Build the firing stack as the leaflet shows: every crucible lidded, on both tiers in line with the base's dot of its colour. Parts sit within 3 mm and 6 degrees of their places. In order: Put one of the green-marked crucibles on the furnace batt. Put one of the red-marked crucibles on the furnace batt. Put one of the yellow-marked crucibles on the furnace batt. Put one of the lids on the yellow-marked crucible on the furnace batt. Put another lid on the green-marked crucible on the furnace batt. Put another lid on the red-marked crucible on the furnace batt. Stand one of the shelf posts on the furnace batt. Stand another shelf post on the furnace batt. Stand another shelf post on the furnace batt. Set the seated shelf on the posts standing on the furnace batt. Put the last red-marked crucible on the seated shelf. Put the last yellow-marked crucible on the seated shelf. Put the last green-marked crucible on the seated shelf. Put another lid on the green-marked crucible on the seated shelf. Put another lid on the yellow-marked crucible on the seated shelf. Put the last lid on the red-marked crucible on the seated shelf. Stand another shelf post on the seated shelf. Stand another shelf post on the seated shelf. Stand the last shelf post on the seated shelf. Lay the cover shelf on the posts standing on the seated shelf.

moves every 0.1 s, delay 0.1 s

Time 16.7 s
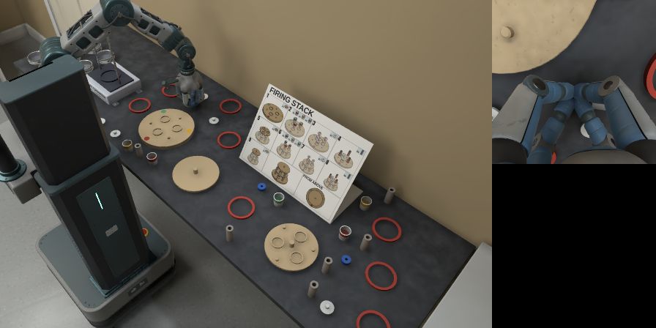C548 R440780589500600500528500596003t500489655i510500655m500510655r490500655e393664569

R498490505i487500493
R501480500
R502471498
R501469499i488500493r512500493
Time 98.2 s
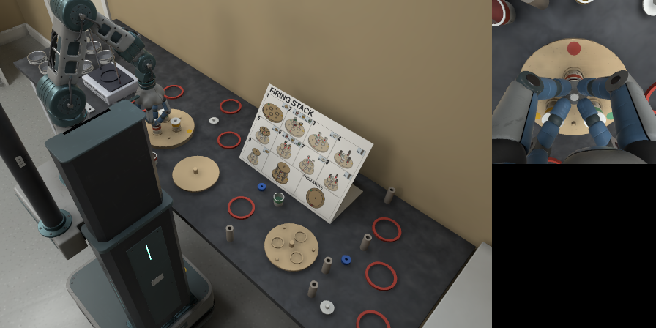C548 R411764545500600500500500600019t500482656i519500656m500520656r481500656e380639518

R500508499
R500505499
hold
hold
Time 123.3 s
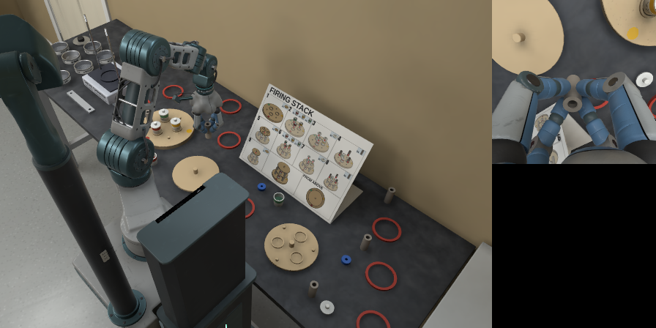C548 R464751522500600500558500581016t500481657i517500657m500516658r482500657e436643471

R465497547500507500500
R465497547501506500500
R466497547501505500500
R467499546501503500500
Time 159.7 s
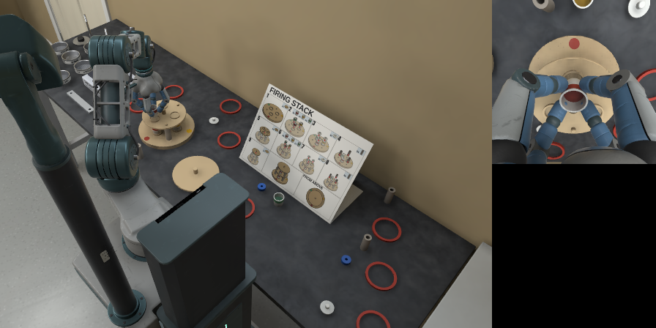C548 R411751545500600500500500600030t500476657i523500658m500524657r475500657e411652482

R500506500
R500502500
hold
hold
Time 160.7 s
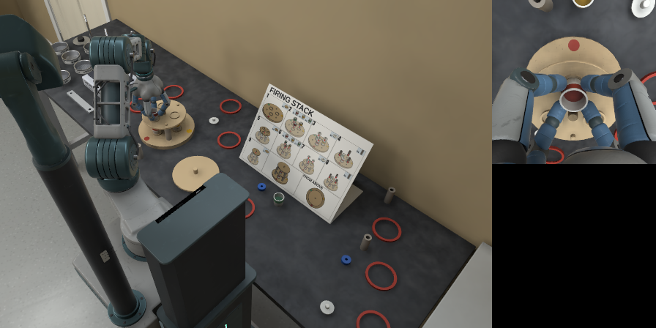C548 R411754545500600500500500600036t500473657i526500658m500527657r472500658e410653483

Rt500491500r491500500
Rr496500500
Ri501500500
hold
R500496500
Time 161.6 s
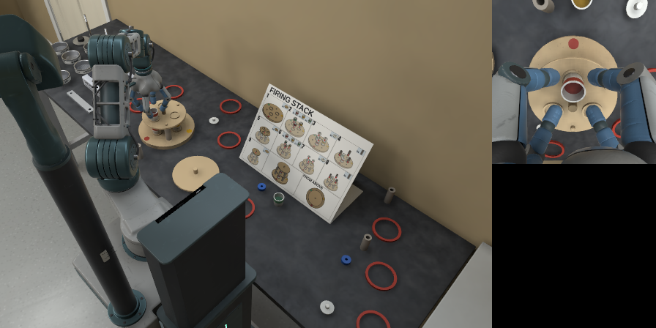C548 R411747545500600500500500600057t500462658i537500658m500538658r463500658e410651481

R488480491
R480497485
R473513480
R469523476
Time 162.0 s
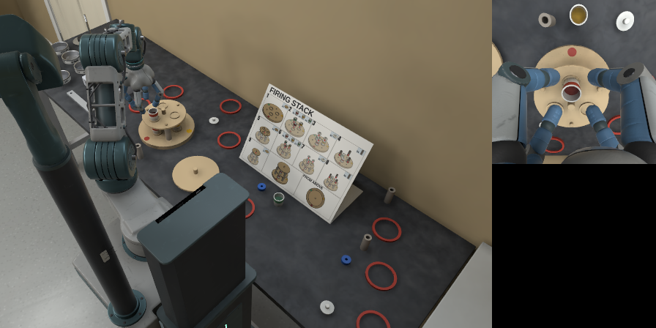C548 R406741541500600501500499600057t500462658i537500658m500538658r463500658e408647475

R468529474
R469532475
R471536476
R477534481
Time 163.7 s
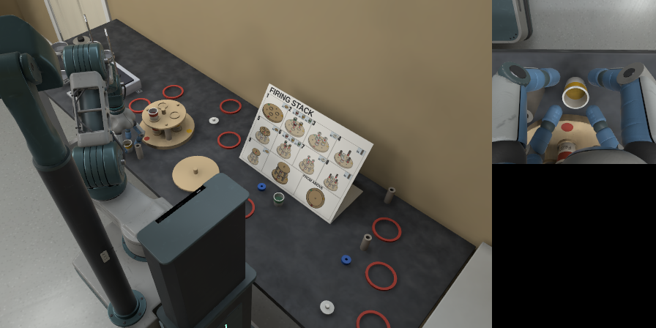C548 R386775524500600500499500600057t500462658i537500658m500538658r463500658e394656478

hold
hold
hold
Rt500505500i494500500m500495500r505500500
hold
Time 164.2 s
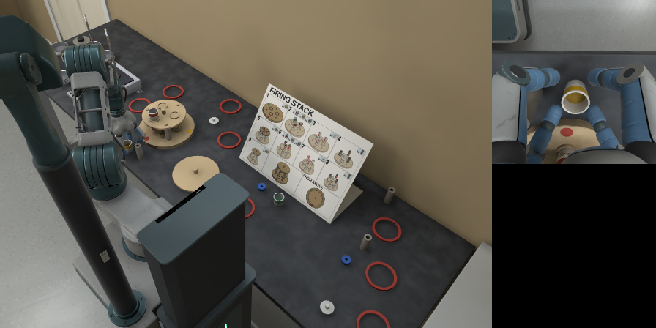C548 R386777524500600500499500600057t500462658i537500658m500538658r463500658e394657479

Rt500505500i494500500m500495500r505500500
Rt500505500i494500500m500495500r505500500
Rt500505500i494500500m500495500r505500500
Rt500505500i494500500m500495500r505500500
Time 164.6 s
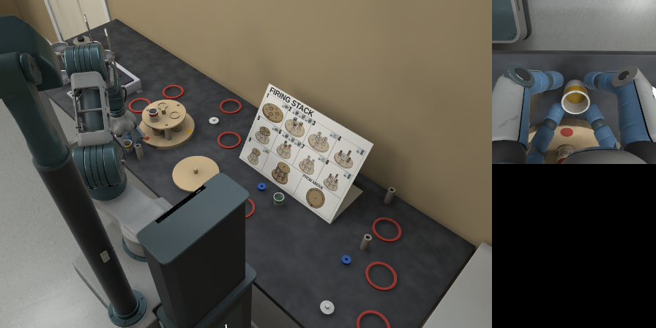C548 R386777524500600500499500600046t500468658i531500658m500532658r468500658e394657479

Rt500505500i494500500m500495500r505500500
Rt500505500i494500500m500495500r505500500
Rt500505500i494500500m500495500r505500500
Rt500505500i498500499m500499500r501500500
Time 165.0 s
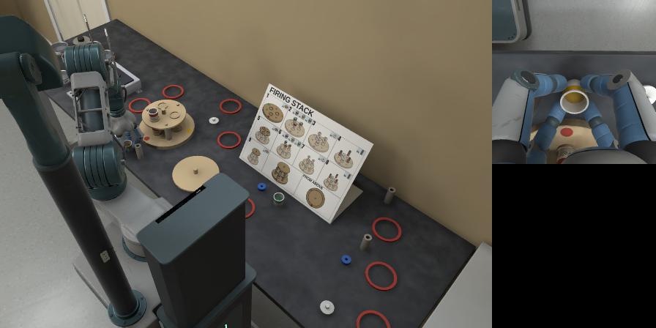C548 R386777524500600500499500600033t500475658i524500658m500527658r474500658e394657479

Rt500505500i499500499
Rt500501500i495500498m500496499r504500499
Rt500503498i490500496m500491496r509500496
Rt500506496i485500494m500486494r514500494
R500499500t500508496i484500494m500485494r515500494
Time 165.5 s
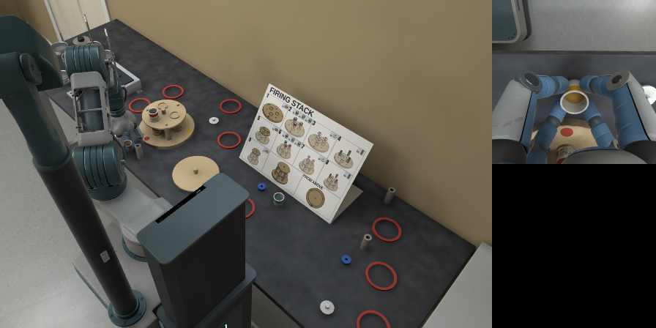C548 R386777524500600500499500600029t500478657i523500658m500526658r474500658e394657479

R500492501i485500493
R502482501m500485494
R509468502500499500500t500506497m500486494
R518459502500496500500
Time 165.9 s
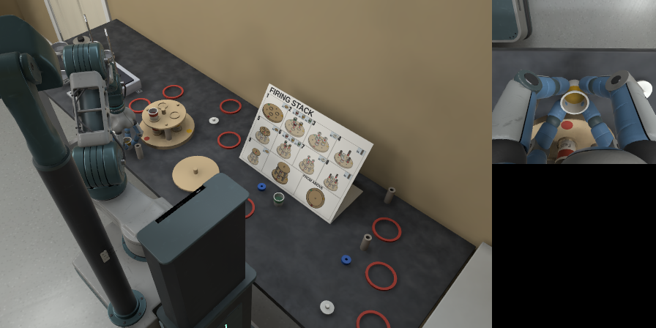C548 R387772525500600500499500600028t500479657i522500658m500526658r475500658e395655477

R530457503500490500500
R539461503499485500500
R544466503499483500500
R543472503499484500500
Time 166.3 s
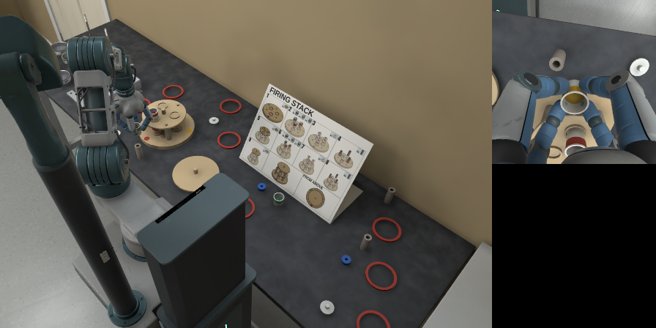C548 R398756526500600501486499599028t500479656i522500658m500526658r475500658e402646470

R536479505500486500500
R528484509500488500500
R523486515499489500500
R521487522499489499500i486501494r514501494
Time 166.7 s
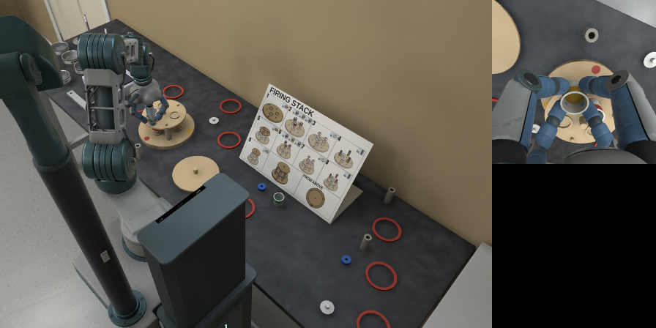C548 R413746528499600501465499594028t500479656i522500658m500526658r475500658e411642467

R524488532500487499500i486501494m500485494r514501494
R527489539500485500500t500506498i486501494r514501494
R527496537500488500500i486501494r514501494
R523505530500493500500i486502494r514502494
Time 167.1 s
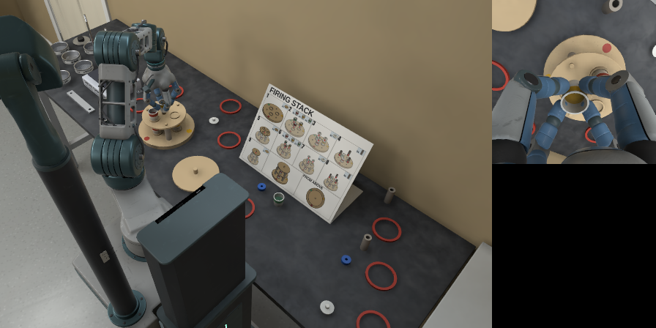C548 R425741543500600499446500584028t500479657i522500658m500526658r475500658e417645476

R513513518501497500500i486502494r514502494
R506516508i486502494r514502494
R502511502i486502494r514502494
Ri486502494r514502494
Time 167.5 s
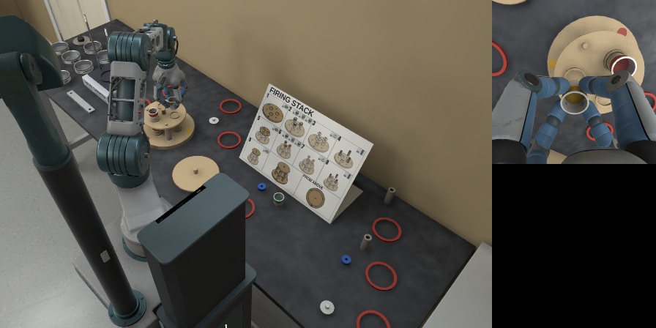C548 R430746549500600499442500581028t500479657i522500658m500526658r475500658e422651484

R500500500i486502494r514502494
Ri486502494r514502494
R500501500i486502494r514502494
R499506500501500500500i486502494r514502494
R498512500i486502494r514502494
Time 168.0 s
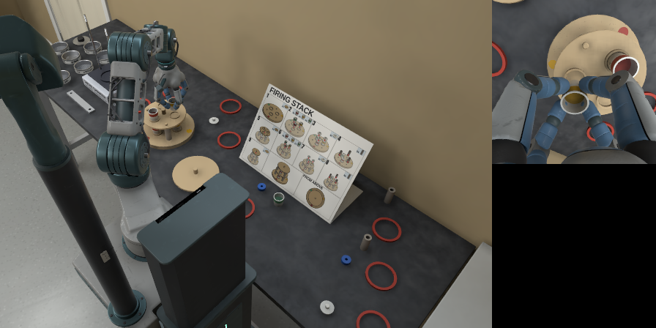C548 R430747549500600500442500582028t500479657i522500658m500526658r475500658e422651484

R499515500501500501500i486502494r514502494
R500516500i486502494r514502494
R501514500i486502494r514502494
R500510500i486502494r514502494
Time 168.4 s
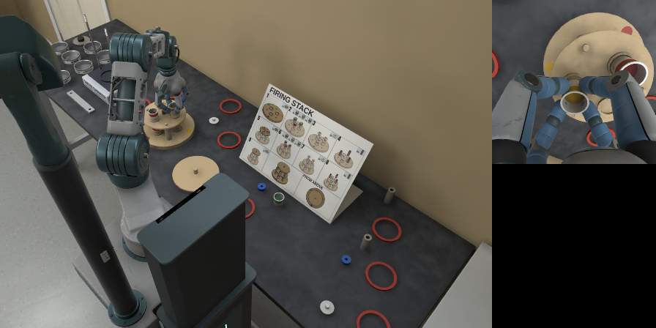C548 R430753550499600501442498582028t500479657i522500658m500526658r475500658e423653486

R500505499i486502494r514502494
Rt500505498i486502494r514502494
Ri486503494r514503494
Ri486503494m500485493r514503494
Rt500504498i489502495m500488495r511502495
R500501500t500501500i496501499m500496499r504501499
Rt500499500i501500500m500501500r499500500
Rt500497500i503500500m500503500r497500500
Rt500495500i505500500m500505500r495500500
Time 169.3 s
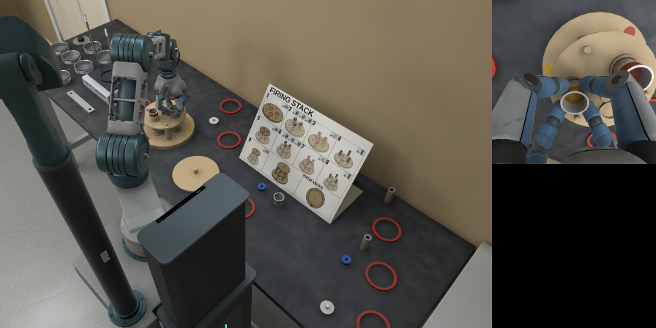C548 R430755549499600501442498581029t500478657i523500658m500526658r475500658e423654487

Rt500484500i516500499m500514499r486500499
Rt500486500i514500499m500511499r489500499
Rt500490500i510500499m500506499r493500499
Rr498500500
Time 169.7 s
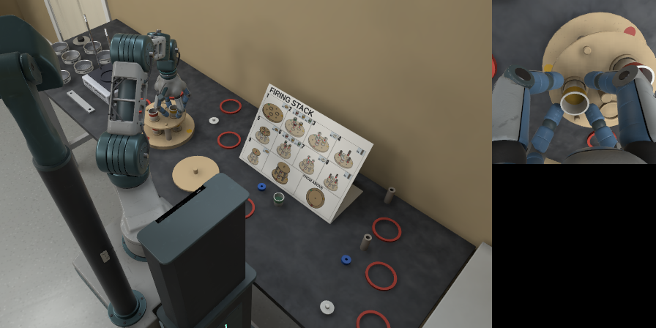C548 R430755549499600501442498581053t500465657i535500658m500537658r464500657e423654487

Rm500499500
R500498500
R499490500i499500500
R500481499
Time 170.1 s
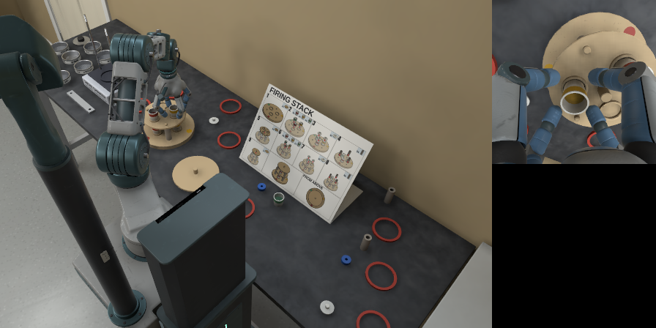C548 R430755549499600501442498581056t500463657i538500657m500538657r462500657e423654487

R503475498
R507473495
R517479487500501500500
R526489478499502500500
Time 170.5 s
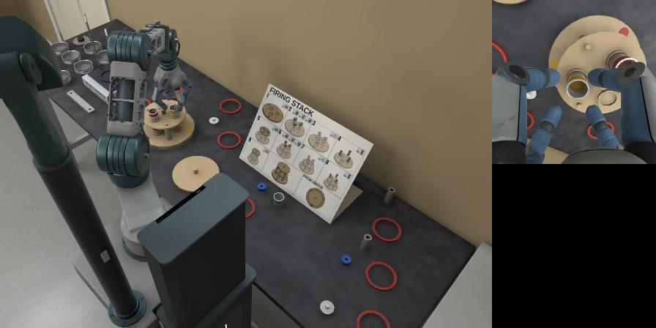C548 R432744548499600502442498582056t500463657i537500657m500538657r462500657e423650483

R535499469499504500500
R540505465500505500500
R542508462500507500500
R541508460499508500500
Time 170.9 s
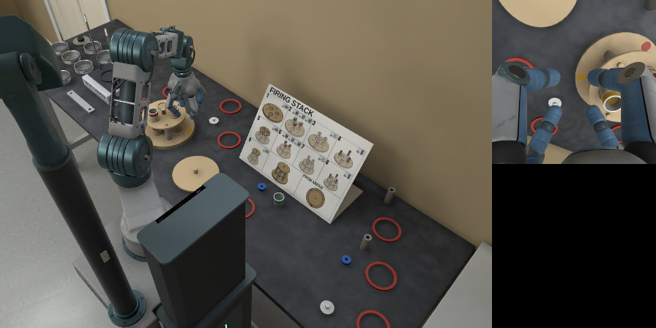C548 R447744535499600502447498585056t500463657i537500657m500538657r462500657e428644475

R541508461499509500500e512494484
R541507463499510499500
R540507464499510499500
R541507463499509500500
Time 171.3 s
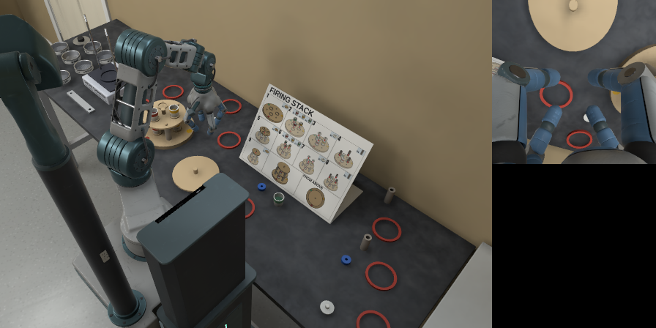C548 R465748518499600501459499591056t500463657i537500657m500538657r462500657e434641468

R541508463499509500500
R541508463499509499500
R540508463499510499500
R539508463500510500500
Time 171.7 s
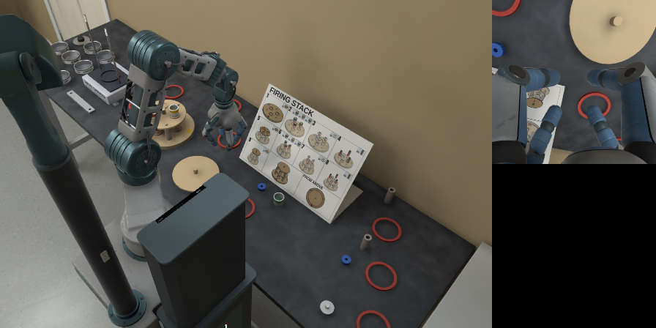C548 R480751505500600501470499595056t500463657i537500657m500538657r462500657e443640463

R539508462500509500500
R540508461499509500500
R541507462499509500500
R541506462500509499500
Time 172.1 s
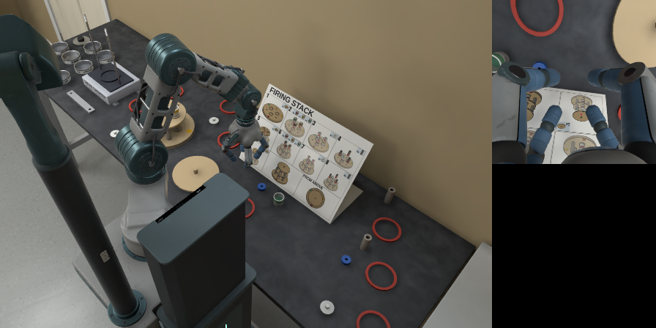C548 R499755486499600500486500599056t500463657i537500657m500538657r462500657e453640459

R540507463500509499500
R539509464499507500500
R538511466499505500500
R535513467500504500500
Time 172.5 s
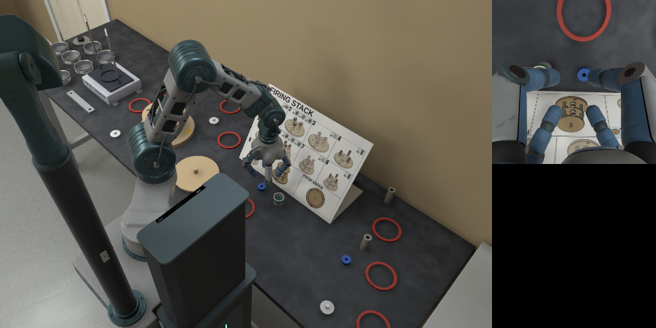C548 R516758471499600500497500600056t500463657i537500657m500538657r462500657e466642455

R525515475500502499500
R515516485
R505511494
hold
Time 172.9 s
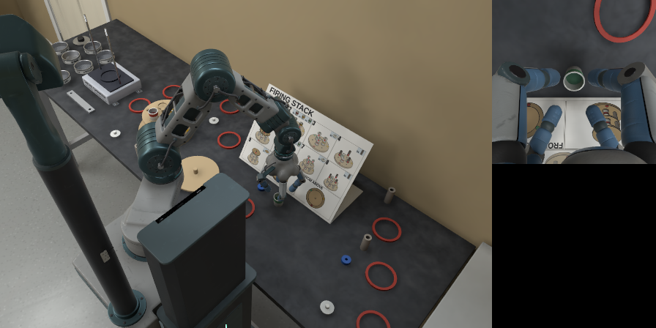C548 R526764462500600500499500600056t500463657i537500657m500538657r462500657e478646451

hold
hold
R500506501
R499514502
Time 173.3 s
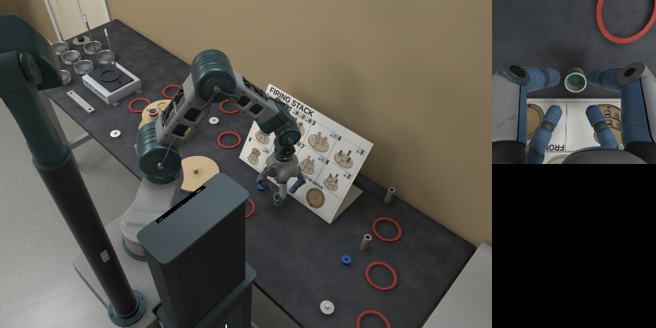C548 R526765462500600500499500600056t500463657i537500657m500538657r462500657e478646451

R499521502
R499524501
R499520500
R499514500
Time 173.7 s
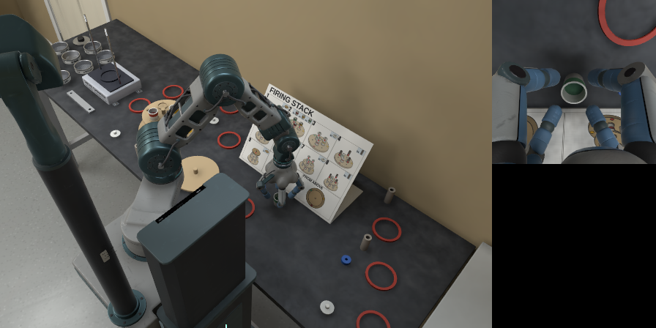C548 R525774462500600500499500600056t500463657i537500657m500538657r462500657e483650453

R499507500
hold
hold
hold
Rt500504500i495500500m500495500r505500500
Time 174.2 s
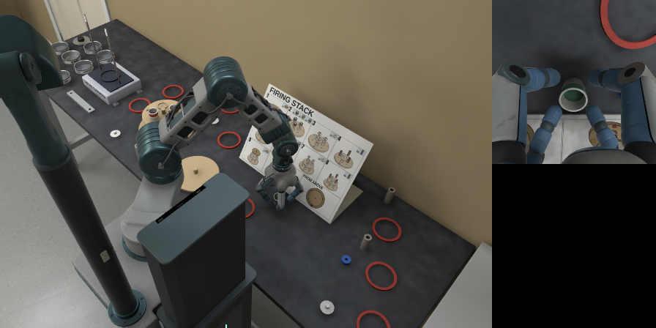C548 R525777462500600500499500600056t500463657i537500657m500538657r462500657e485652453

hold
Rt500504500r505500500
Rt500504500i495500500m500495500r505500500
Rt500504500i495500500m500495500r505500500
Rt500504500r505500500
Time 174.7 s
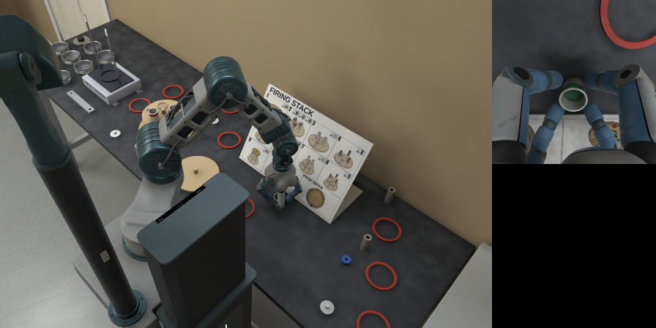C548 R525777462500600500499500600045t500468657i531500657m500532657r468500657e485652453

Rt500504500i495500500m500495500r505500500
Rt500504500i495500500m500495500r505500500
Rt500504500r505500500
Rt500504500i495500500m500495500r505500500
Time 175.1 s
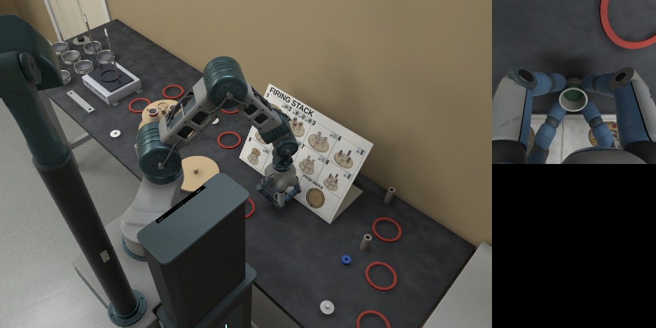C548 R525777462500600500499500600034t500473657i526500657m500526657r474500657e485652453

Rt500504500i500500501m500495500r500500499
Rt500499500i501500500m500498500
R500496500t500502499i495500498m500496498r506500498
R500489500t500505497i489500495m500492496r512500496
R497480503t500509496i486500494m500488494r514500495
